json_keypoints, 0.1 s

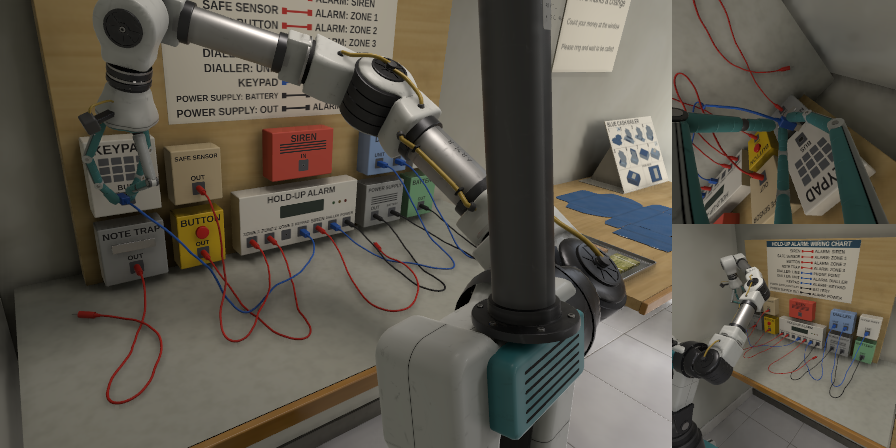R 691 135 223, 35 3 -94, 93 8 35, 16, tips 0 -19 167, 11 4 201, -12 5 201. Base. Camera -79 362 495, 68 -63 -39, -66 -75 5
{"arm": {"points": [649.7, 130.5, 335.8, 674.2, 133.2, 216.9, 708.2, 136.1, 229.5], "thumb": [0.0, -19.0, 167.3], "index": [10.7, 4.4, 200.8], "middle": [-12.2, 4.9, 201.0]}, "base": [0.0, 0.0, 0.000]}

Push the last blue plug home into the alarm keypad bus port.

{"arm": {"points": [668.9, 118.9, 313.2, 700.1, 116.4, 196.9, 720.4, 114.3, 204.4], "thumb": [0.0, -18.6, 167.5], "index": [-2.7, 2.5, 196.9], "middle": [0.8, 2.3, 197.1]}, "base": [0.2, 0.0, 0.000]}
